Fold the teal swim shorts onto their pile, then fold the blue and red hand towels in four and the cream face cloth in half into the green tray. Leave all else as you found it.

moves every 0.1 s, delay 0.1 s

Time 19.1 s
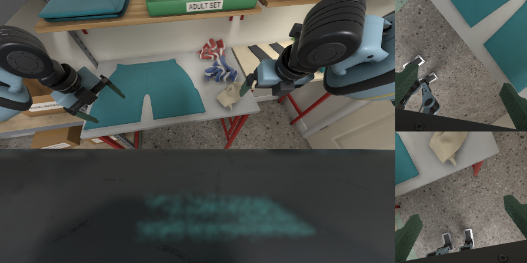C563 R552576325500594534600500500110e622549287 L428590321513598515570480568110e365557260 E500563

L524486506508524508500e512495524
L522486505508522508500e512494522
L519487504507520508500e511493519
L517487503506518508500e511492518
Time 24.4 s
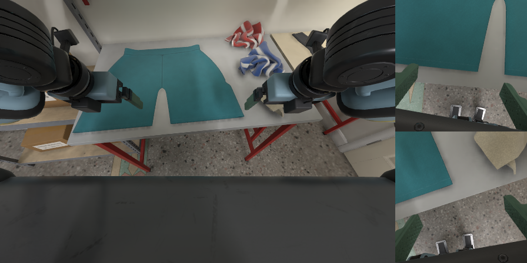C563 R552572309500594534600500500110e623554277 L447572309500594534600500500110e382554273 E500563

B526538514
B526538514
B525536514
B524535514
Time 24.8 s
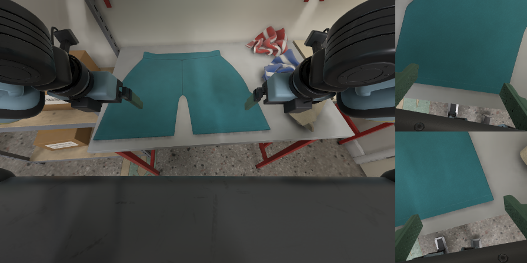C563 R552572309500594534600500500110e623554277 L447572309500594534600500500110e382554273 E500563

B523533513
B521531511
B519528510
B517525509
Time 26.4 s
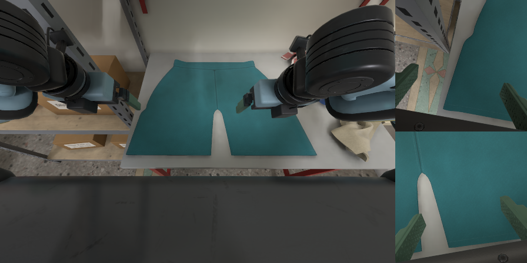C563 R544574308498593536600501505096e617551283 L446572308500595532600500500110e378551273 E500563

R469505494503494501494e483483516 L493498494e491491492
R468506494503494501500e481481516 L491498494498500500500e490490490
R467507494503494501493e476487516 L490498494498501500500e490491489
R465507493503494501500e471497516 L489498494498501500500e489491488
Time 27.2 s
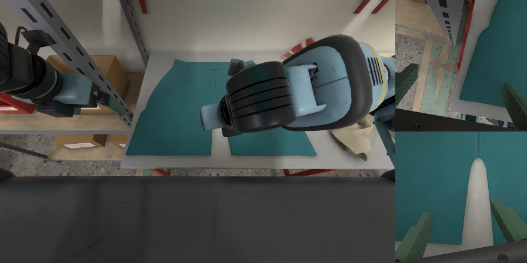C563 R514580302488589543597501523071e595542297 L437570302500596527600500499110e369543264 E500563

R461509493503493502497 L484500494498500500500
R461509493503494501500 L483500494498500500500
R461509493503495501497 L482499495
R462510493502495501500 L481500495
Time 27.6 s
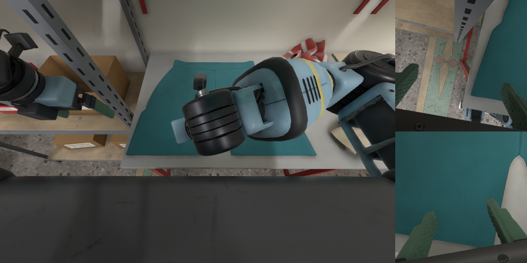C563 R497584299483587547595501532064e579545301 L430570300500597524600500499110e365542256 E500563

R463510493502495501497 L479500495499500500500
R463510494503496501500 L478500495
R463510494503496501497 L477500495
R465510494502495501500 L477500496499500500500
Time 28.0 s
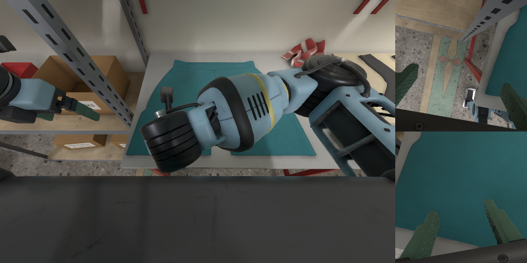C563 R480589297479585548592501538058e563547302 L421571298500597523600500499110e360539245 E500563

R467510494502495501500 L476500496
R468509495502496501500 L477500496
R469509495502497501496 L477500496
R471509495502497500500 L478500497
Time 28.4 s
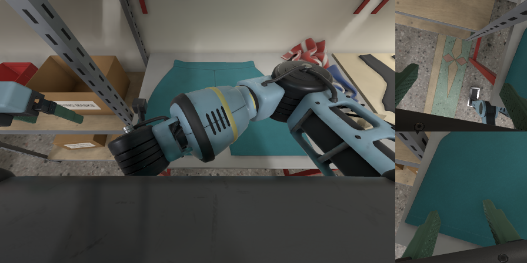C563 R466593294475583549590501544054e550549300 L411571296500598522600500499110e357535233 E500563

R473508496502496500500 L479500498499500500500
R475508496501496501500 L480500498
R479507497501497501500 L482500498
R488504498 L489500498
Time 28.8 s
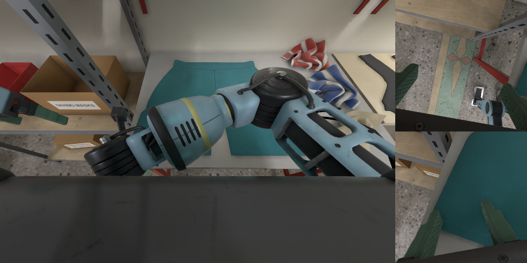C563 R454597293472582550587500549054e540551297 L401571295500598521600500499110e356531224 E500563

R496501499500499500503 L496500499
R500500500500500501500
R500500500500500501495
R500500500500500500500
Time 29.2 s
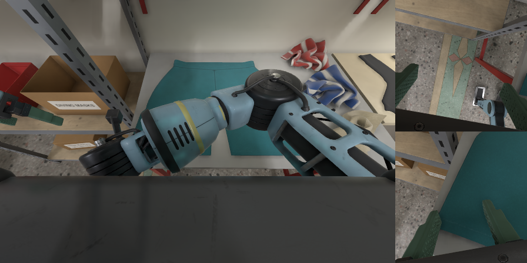C563 R452598292471582550587500549057e537551296 L400571294500598521600500499110e356530221 E500563

hold
hold
hold
R499505500
R499510499
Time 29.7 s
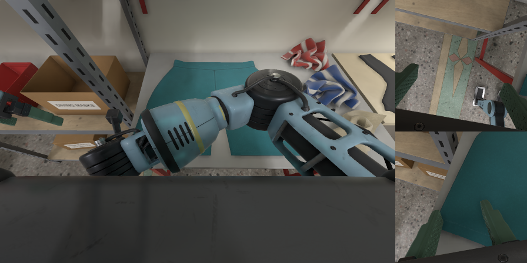C563 R452598292472582550587500549052e537551296 L400571294500598521600500499110e356530221 E500563

R499511499
R499510500
R499507500
hold
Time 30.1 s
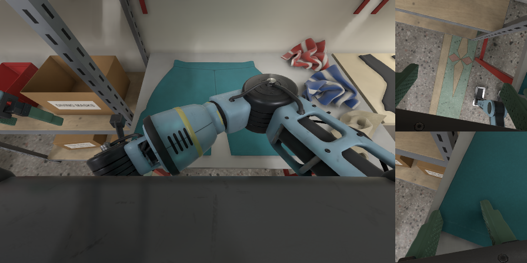C563 R452603292472582550587500549052e537553296 L400571294500598521600500499110e356530221 E500563

R500500500
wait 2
R500502500
R500503500
R500503500
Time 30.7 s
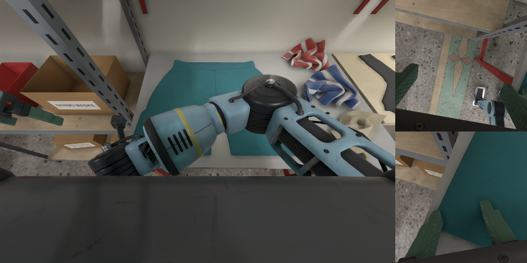C563 R452603292472582550587500549052e537554296 L400571294500598521600500499110e356530221 E500563

hold
hold
R500503501
R500504501
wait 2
R501504501500500499490
R502504502
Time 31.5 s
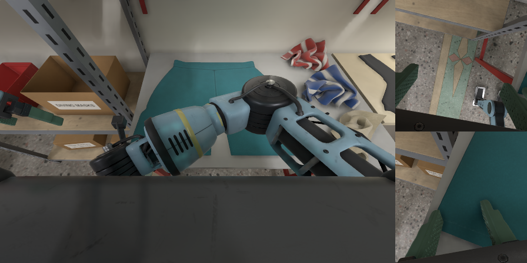C563 R452603292471582550587500549052e537554296 L400571295500598521600500499110e356530221 E500563

R503504502
R504504502500500499490
R504504503500500499490
R504504503499500499494
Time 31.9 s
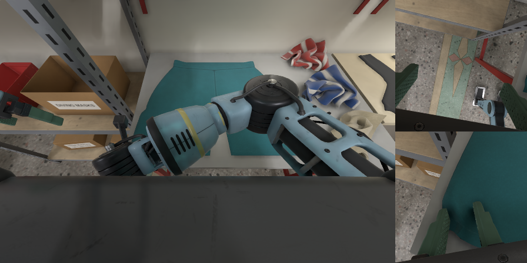C563 R452603293471581550587500550033e538554296 L400571295500598521600500499110e356530221 E500563

R504504503
R504504502500500499494
R504503502
R504503502500500499494
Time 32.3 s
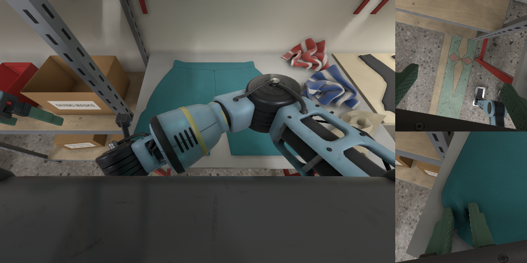C563 R454603293471582550587500550021e539554296 L400571295500598521600500499110e356530221 E500563

R504503503
R504503502500501499494
R504503502
R504503503499500500497
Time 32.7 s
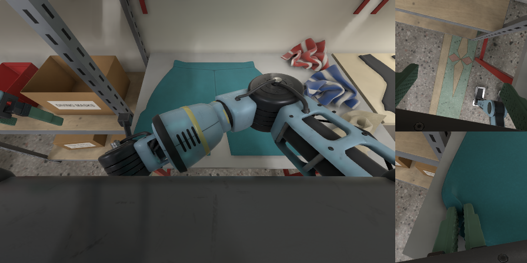C563 R455603294471582550587500549010e540554297 L400571295500598521600500499110e356530221 E500563

R504503503
R504503502500500499500
R504503502
R504503502
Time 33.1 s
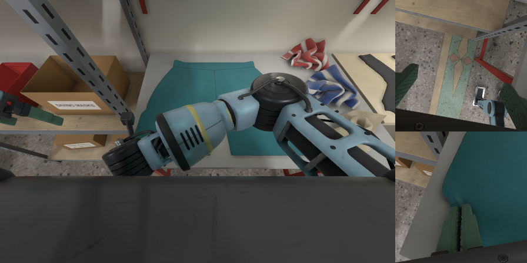C563 R456603295471582550587501550005e542554297 L400571295500598521600500499110e356530221 E500563

R503503502
hold
hold
R504496500499502499500
R507489500498504498500
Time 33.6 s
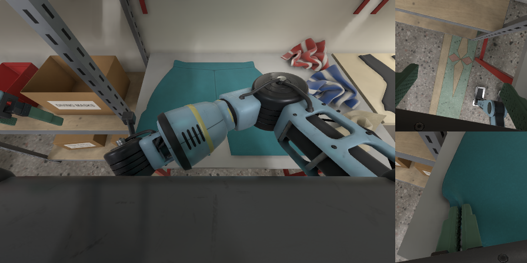C563 R456603295471582550587500550005e543554297 L400571295500598521600500499110e356530221 E500563

R508484499498504499495
R510482498498505499500
R513481497497506498500
R514481497497507498500
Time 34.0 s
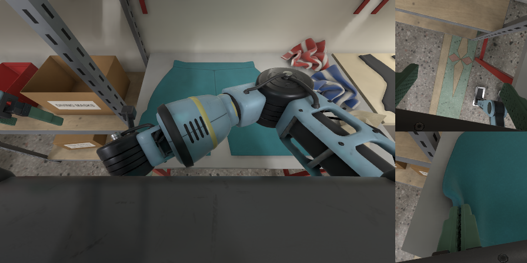C563 R460597294475583549590500544003e543551298 L400571294500598521600500499110e356530221 E500563

R515481497497507499500
R516482497496507499500
R518484497496507498500e506486504
R518487497497507498500e507478505
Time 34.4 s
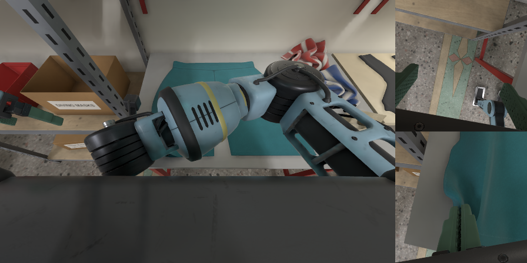C563 R467589293482586547594501535003e546548299 L400571295500598521600500499110e356530221 E500563

R516488497497506499500e507475504
R514490497497505499500e507477503
R509495499498503499500e506486502
hold
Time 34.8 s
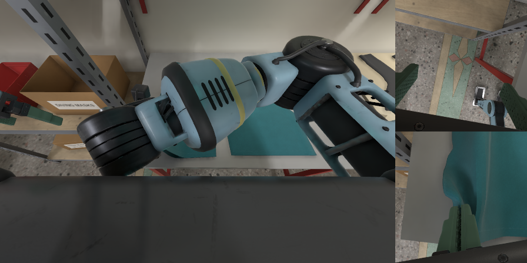C563 R474583292487589545596500527003e549538301 L400570294500598521600500499110e356530221 E500563

R500500500
hold
R500500500500501500500
R500500500
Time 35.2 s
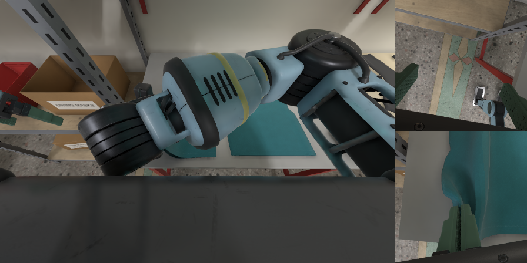C563 R475583292488589544597500526003e549537301 L400571294500598521600500499110e356530221 E500563

hold
hold
hold
R500494506500501500500e503488501 L500500502504500500491
R500488512500503500500e504477501 L500500505508500500479
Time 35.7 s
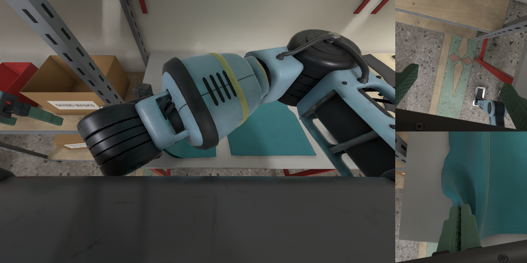C563 R475583292489589544597500525003e549537301 L400570294500598521600500499110e356530221 E500563

R500484515500504500500e503478500 L500499506510500500500
R500483516500504500500e503488500 L500499506511500500491
R500484516500504500500e503491500 L500500506511500500500
R501486515500504500500e503493500 L500500505509500500500
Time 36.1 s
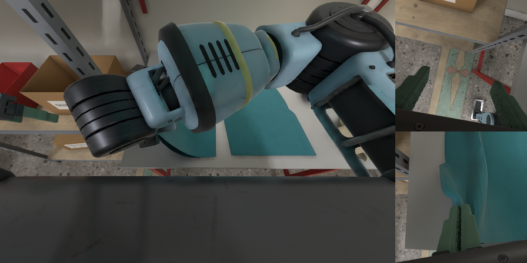C563 R474577297491589544598500520003e550529301 L400570297500594534600500499080e356528215 E500563

R500491509 L500500503505500500500
R500498503500501500500 L500501501502500500500
R500500500
hold
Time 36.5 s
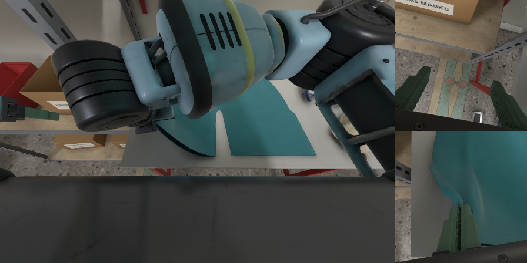C563 R475573302492589545599500517003e551527301 L400570298500591542600500500080e357526211 E500563

hold
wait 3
B501497500
B502491500
B503484499
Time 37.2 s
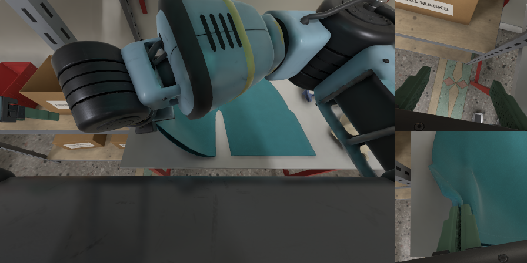C563 R475573301492589545599500517003e551527301 L400570298500591542600500499080e357526211 E500563

B503478499
B504474499
B505470499
B505467499
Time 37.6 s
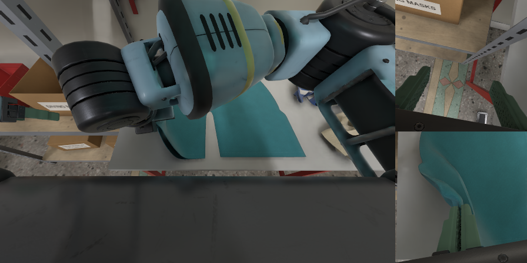C563 R475573302492589545599500517003e550527301 L400570298500591543600500499080e355526211 E500563

B505466499
B505466499
B505467499
B505469499
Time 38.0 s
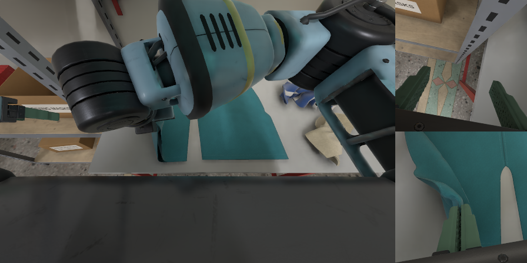C563 R475573301492589545599500517003e549527301 L400570298500591542600500500080e355526211 E500563

B504473499
B503479499
B503484499
B502490499
